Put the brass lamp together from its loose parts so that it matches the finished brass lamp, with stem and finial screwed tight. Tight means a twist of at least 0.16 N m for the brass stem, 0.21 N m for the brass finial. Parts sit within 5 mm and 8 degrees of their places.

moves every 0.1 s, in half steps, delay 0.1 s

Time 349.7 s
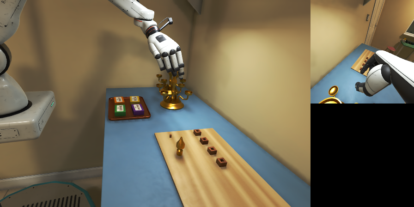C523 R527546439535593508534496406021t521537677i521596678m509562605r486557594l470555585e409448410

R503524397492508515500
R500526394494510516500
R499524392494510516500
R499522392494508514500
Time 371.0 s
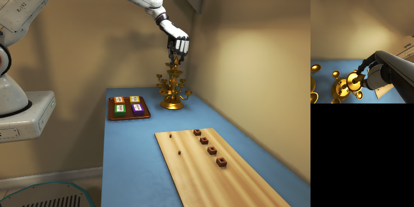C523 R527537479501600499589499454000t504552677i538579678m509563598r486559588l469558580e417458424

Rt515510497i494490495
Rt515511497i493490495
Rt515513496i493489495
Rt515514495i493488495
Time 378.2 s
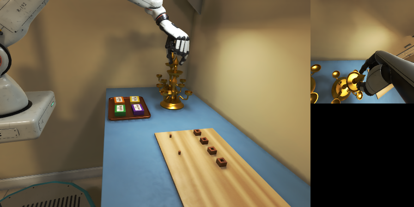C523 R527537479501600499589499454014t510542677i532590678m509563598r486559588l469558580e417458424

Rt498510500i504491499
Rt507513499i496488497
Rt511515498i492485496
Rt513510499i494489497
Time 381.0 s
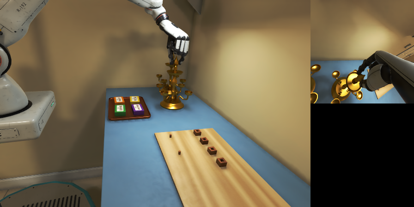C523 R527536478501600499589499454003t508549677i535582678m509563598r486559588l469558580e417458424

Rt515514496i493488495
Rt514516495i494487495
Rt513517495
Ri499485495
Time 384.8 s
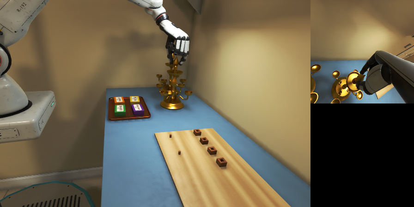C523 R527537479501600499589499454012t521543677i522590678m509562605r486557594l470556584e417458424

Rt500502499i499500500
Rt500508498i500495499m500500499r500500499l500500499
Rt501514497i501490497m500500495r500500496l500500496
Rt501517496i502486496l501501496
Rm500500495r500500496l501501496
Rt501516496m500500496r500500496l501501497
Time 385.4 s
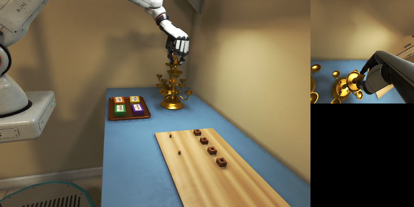C523 R527537479501600499589499454010t521544677i522588678m509562600r486557590l470556580e417458424

Rm500500496r500500496l501501497
Rm500500496r500501496l500501497
Rm500500496r500501496l500501497
Rm500500496r500501496l500501497
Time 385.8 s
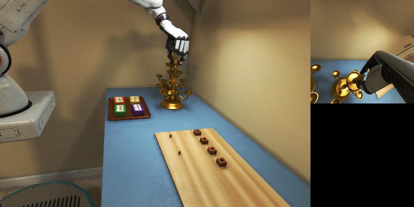C523 R527537479501600499589499454010t521544677i522588678m510563596r486557585l470557577e417458424

Rm500500496r499501497l500501497
Rm499501496r499501497
hold
Rr500502499
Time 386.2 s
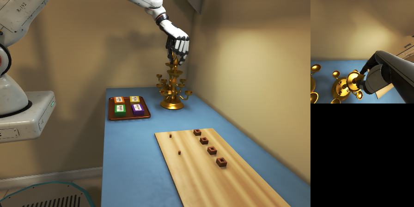C523 R527537479501600499589499454010t521544677i522588678m510563590r486558581l469559573e417458424

hold
hold
Rr499502499
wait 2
Rt501513497m500500501r500499501l500500501
Rt500500499i500500499m500500503r500499502l500499502
Rt499495500i500505500m500499504r500499503l501499503
Rt494497500i505504500m500500504r500499503l501499503
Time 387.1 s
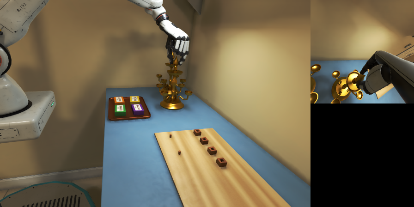C523 R527537479501600499589499454012t521543677i522589677m509563591r485560581l469558574e417458424

Rt488501500i512500500m500500503r500500503
Rt484507500i516494500m500500503l501500502
Rt486509500i513492500r500500502l501500502
Rt495510500i505491500m500500502
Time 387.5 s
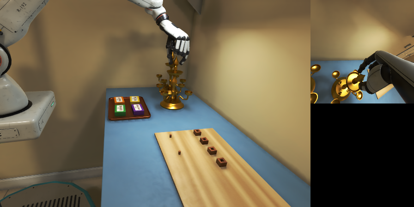C523 R527537478501600499589499454007t504546677i539586678m509563596r486559585l469558578e417458424

Rt505512499i497488498r500499502
Rt512514498i493485496m500500501l500500501
Rt514510499i494490496m500500501
R499498498
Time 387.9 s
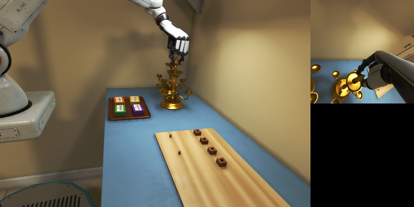C523 R527537478501600499589499454000t504552677i538580678m509563597r486559587l469557579e417458424

Rt514509499i494490496m500500501l501500501
Rt514510498i494490496r500500501
Rt515511496i493490495
Rt515512496i493489495
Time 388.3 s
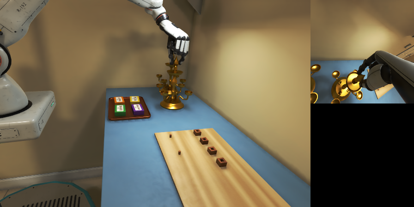C523 R527537478501600499589499454005t509548677i533584678m509563598r486559588l469557580e417458424

Rt515514495i493488495
Rt514516495i495487495
Rt512517495i496486495m500500501
Rt505500500i496502500
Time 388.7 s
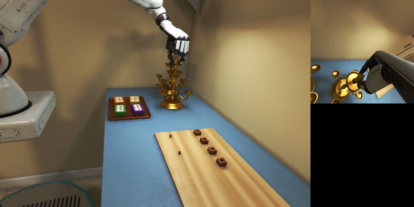C523 R527537478501600499589499454010t518544677i523587678m509563598r486559588l469557580e417458424

Rt503498499i499504500
Rt502496499i500506500
Rt499498500i503504500
Rt491500500i509501500
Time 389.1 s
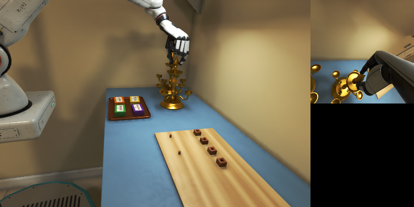C523 R527537479501600499589499454016t521541676i522592678m509563599r486559588l469557580e417458424

Rt484505500i514495500
Rt484509500i515492500
Rt491510500i509491500
Rt501511500i500490499
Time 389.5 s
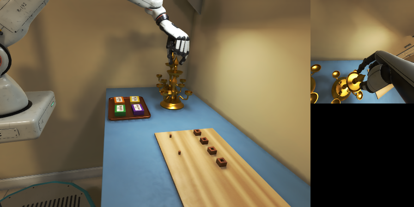C523 R527537479501600499589499454007t503546677i540586678m509563599r486559588l469557580e417458424

Rt510514499i494486497
Rt512515498i492486495
Rt513509499i494490496
Rt514509498i495491496
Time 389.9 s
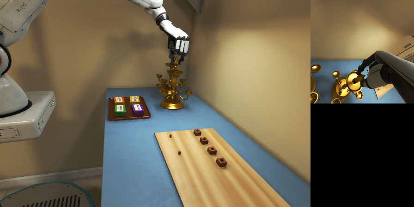C523 R527537479501600499589499454000t504552677i537580678m509563599r486559588l469557580e417458424

Rt515510498i495491496
Rt515511497i494490495
Rt515512496i492490495
Rt516513496i493489495
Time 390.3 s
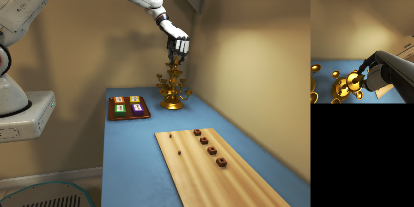C523 R527537479501600499589499454005t509547677i533584678m509563599r486559588l469557580e417458424

Rt515515495i494487495
Rt512517495i496486495
Rt510518495
Rt503499499i498503500
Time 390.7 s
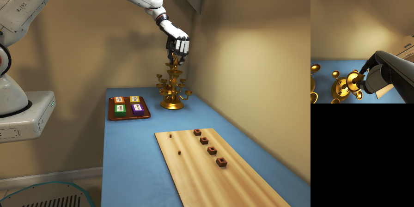C523 R527537478501600499589499454010t519544677i523587678m509563599r486559588l469557580e417458424

Rt501496499i499506500
Ri501505500
Rt494499500i506503500
Rt486503500i512498500
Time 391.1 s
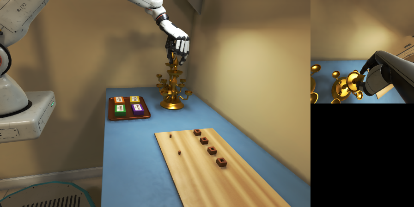C523 R527537479501600499589499454016t520540676i523592678m509563599r486559588l469557580e417458424

Rt483508500i515493500
Rt488510500i512491500
Rt497510500i503491499
Rt507513499i496488497
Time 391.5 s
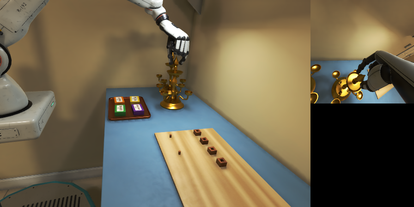C523 R527537479501600499589499454004t502549677i541584678m509563599r486559588l469557580e417458424

Rt512515498i493485496
Rt514510499i495490497
Ri495491497
Rt514509498i494491496
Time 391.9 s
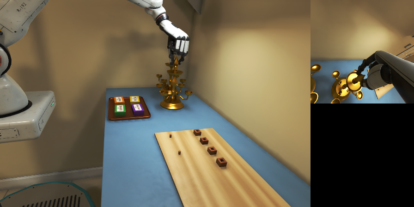C523 R527537478501600499589499454000t506550677i537580678m509563599r486559588l469557580e417458424

Rt514511497i493491495
Rt515512496i493490495
Rt515513496i493489495
Rt515515496i494488496
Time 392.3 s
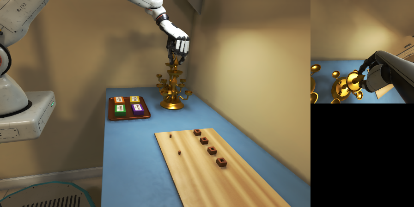C523 R527537478501600499589499454006t511546677i531584678m509563599r486559588l469557580e417458424

Rt514516495i495487495
hold
Rt505500499i497502500
Rt502497499i498505500
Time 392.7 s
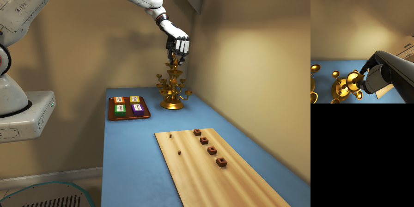C523 R527537478501600499589499454010t520543677i523587678m509563599r486559588l469557580e417458424

Rt501497499i499506500
Rt497498500i504503500
Rt489501500i510500500
Rt484506500i515494500
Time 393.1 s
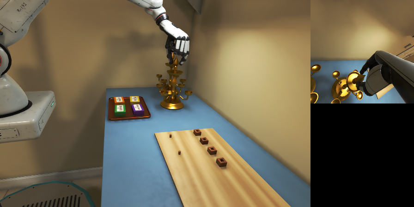C523 R527537479501600499589499454016t518540677i525592678m509563599r486559588l469557580e417458424

Rt485509500i514492500
Rt493510500i507491500
Rt503512500i498489498
Rt510514499i493486496
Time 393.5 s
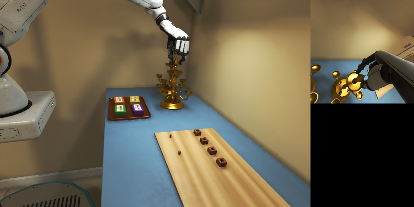C523 R527537479501600499589499454000t503551677i539581677m509563599r486559588l469557580e417458424

Rt512514498i493486496
Rt514509499i495490497
Ri495491496
Rt515510498i494491496
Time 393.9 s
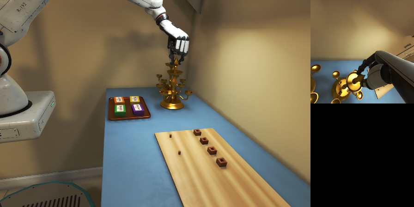C523 R527537479501600499589499454000t505550677i537580678m509563599r486559588l469557580e417458424

Rt515511497i493490495
Rt515512496i493489495
Rt515514495i494488495
Rt514516495i495487495
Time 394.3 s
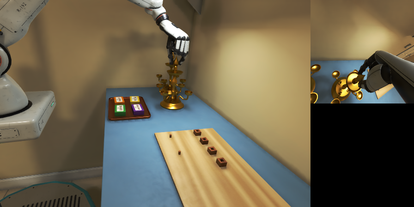C523 R527537478501600499589499454007t513545678i530585678m509563599r486559588l469557580e417458424

Rt512517495i496486495
Rt510518495i498486495
Rt503499499i498504500
Rt502496499i499506500
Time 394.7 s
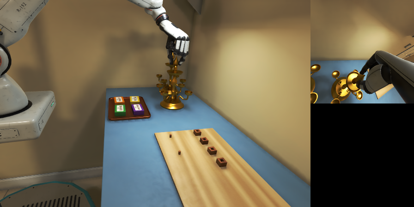C523 R527537478501600499589499454011t520543677i522587678m509563599r486559588l469557580e417458424

Rt499497499i501505500
Rt492500500i507502500
Rt485504500i514497500
Rt484508500i516493500
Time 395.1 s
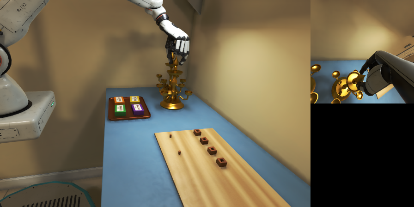C523 R527537479501600499589499454015t515541677i528592678m509563599r486559588l469557580e417458424

Rt489509500i510491500
Rt499511500i501490499
Rt508514499i494487497
Rt513515498i493486495
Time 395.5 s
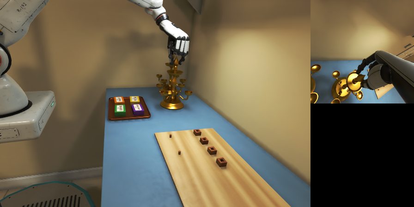C523 R527537479501600499589499454000t503552677i538580677m509563599r486559588l469557580e417458424

Rt514509499i495490497
Rt514509499i495491497
Rt514509498i494490496
Rt514511497i493490495
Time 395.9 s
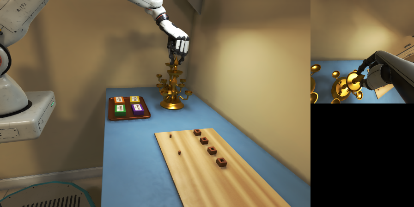C523 R527537478501600499589499454002t507549677i535582678m509563599r486559588l469557580e417458424

Rt515512496i493490495
Rt516513496i494489495
Rt515515495i494488495
Rt513517495i495486495
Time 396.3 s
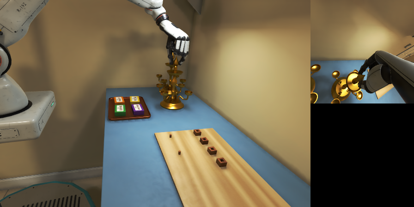C523 R527537478501600499589499454009t515544677i527586678m509563599r486559588l469557580e417458424

Rt511518495
Rt504500499i498502500
Rt502497499i500505500
Rt500497500i500505500
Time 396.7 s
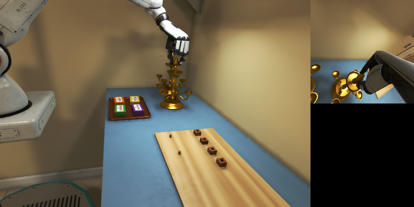C523 R527537478501600499589499454012t520542677i522588678m509563599r486559588l469557580e417458424

Rt495498500i505503500
Rt488502500i512499500
Rt484507500i516494500
Rt486509500i513492500
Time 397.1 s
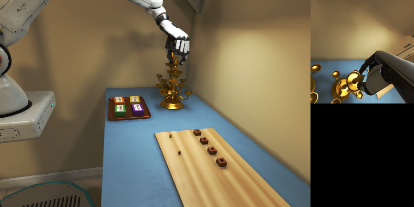C523 R527537479501600499589499454014t511542677i532591678m509563599r486559588l469557580e417458424

Rt495510500i505491500
Rt505512499i496488498
Rt511515498i492485495
Rt514510499i494490496
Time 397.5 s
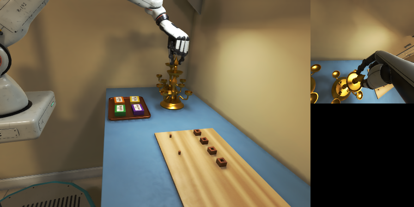C523 R527537479501600499589499454000t504552677i538580678m509563599r486559588l469557580e417458424

Rt514509499
Rt514509498i494491496
Rt514510498i494490496
Rt514512497i493490495
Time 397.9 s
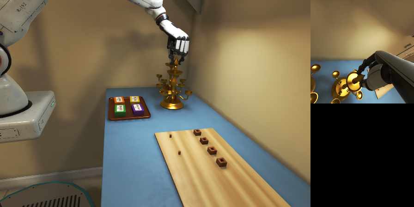C523 R527537478501600499589499454002t508549677i535582678m509563599r486559588l469557580e417458424

Rt515513496i493489495
Rt515514495i493488495
Rt514516495i495487495
Rt512517495i497486495
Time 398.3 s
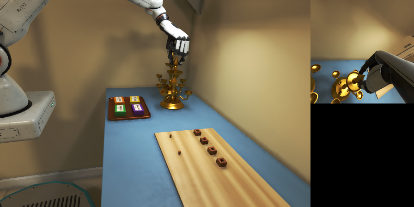C523 R527537478501600499589499454009t516544677i526586678m509563599r486559588l469557580e417458424

Rt504501500i497502500
Rt502498499i498504500
Rt501496499i499505500
Rt499498499i503504500
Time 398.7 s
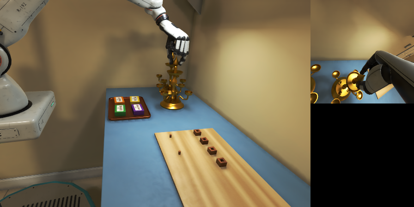C523 R527537479501600499589499454013t520542677i522590678m509563599r486559588l469557580e417458424

Rt491500500i509501500
Rt485505500i515496500
Rt484509500i515492500
Rt491510500i509491500
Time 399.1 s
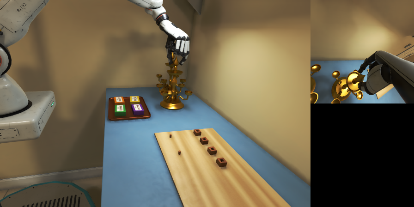C523 R527537479501600499589499454009t505545677i538588678m509563599r486559588l469557580e417458424

Rt501511500i500489499
Rt510514499i494486496
Rt512515498i492486495
Rt513510499i494490496
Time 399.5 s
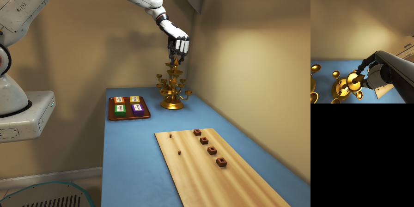C523 R527537479501600499589499454000t504552677i538580678m509563599r486559588l469557580e417458424

Rt514509499
Rt515509498i494491496
Rt515511497i493490495
Rt515512496i493490495
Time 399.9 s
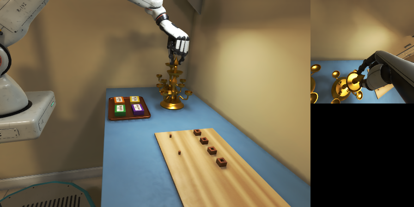C523 R527537479501600499589499454004t509548678i533583678m509563599r486559588l469557580e417458424

Rt514514495i493488495
Rt514515495i494487495
Rt513517495i496486495
hold
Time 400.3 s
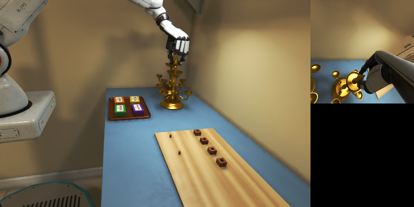C523 R527537478501600499589499454010t517544677i525586678m509563599r486559588l469557580e417458424

Rt503500499i498503500
Rt502497499i499506500
Rt500497499i500505500
Rt494499500i506502500
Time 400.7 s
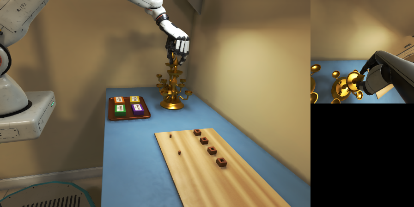C523 R527537479501600499589499454014t521541677i522591678m509563599r486559588l469557580e417458424

Rt486503500i512498500
Rt483507500i516493500
Rt488509500i512491500
Rt497510500i503491499
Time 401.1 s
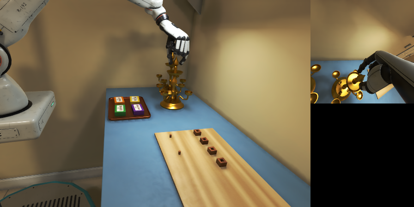C523 R527537479501600499589499454006t503547677i540585678m509563599r486559588l469557580e417458424

Rt507513499i496488497
Rt512515498i493486496
Rt514510499i494490497
hold
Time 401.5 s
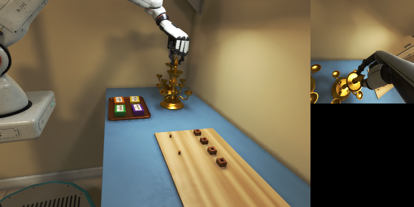C523 R527537479501600499589499454000t505552677i537580678m509563599r486559588l469557580e417458424

Rt514509498i494491496
Rt514511497i494490495
Rt515512496i493490495
Rt515513496i493489495
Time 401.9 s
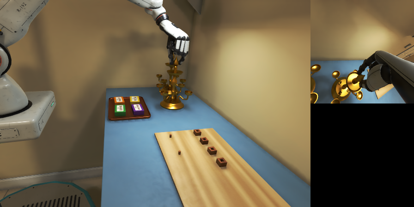C523 R527537479501600499589499454004t508548677i533583678m509563599r486559588l469557580e417458424

Rt515515495i493488495
Rt514516495i495487495
hold
Rt504500499i498502500
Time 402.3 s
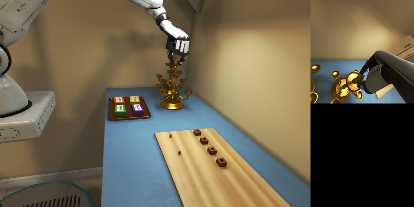C523 R527537478501600499589499454010t519544677i523587678m509563599r486559588l469557580e417458424

Rt502497499i499505500
Rt501497500i499506500
Rt496498500i503503500
Rt489501500i510499500
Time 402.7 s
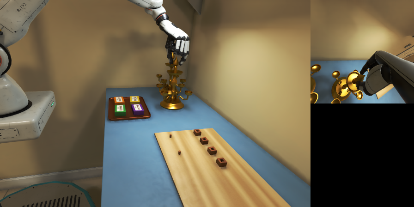C523 R527537479501600499589499454016t521540677i522592678m509563599r486559588l469557580e417458424

Rt484506500i516494500
Rt485509500i515492500
Rt493510500i507492500
Rt503512499i498489498
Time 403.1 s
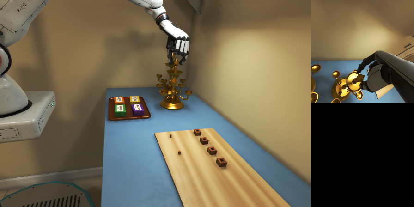C523 R527537479501600499589499454006t502547677i541585678m509563599r486559588l469557580e417458424

Rt511514498i493486496
Rt512514498i493486496
Rt513509500i494490497
Rt513509499i494491496
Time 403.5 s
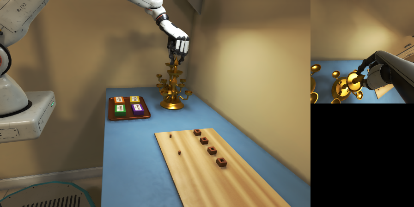C523 R527537479501600499589499454000t505552677i537579678m509563599r486559588l469557580e417458424

Rt515510498i494491496
Rt515511497i494490495
Rt515512496i493489495
Rt515514496i493488495
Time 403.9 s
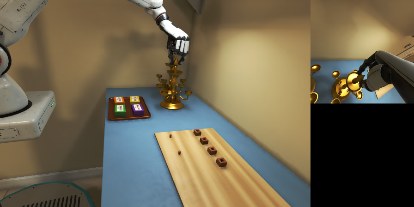C523 R527537478501600499589499454005t510547677i532584678m509563599r486559588l469557580e417458424

Rt514515495i494487495
Rt513517495i496486495
hold
Rt503499499i498503500
